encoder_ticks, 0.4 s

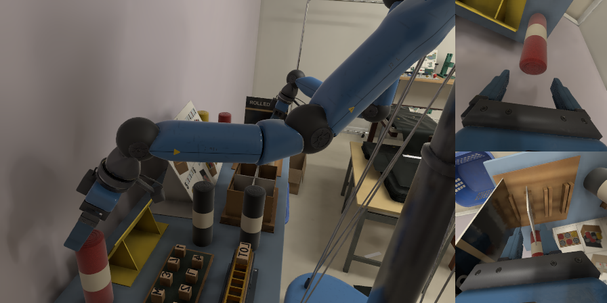R joints 24 -8 112 9 -87 -27, 433 -332 164, 34 3 -94, -7 100 0, 36. L joints 30 34 61 7 -64 -13, 669 535 221, 50 17 -85, -32 95 0, 86. Torso joints 832. Camera 291 915 626, 23 -87 -44, -96 -28 6
2319,1957,3324,2154,1063,1739,36,2395,2438,2745,2124,1318,1903,86,832

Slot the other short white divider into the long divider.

2317,1952,3258,2154,1134,1730,36,2395,2438,2745,2124,1318,1903,86,832
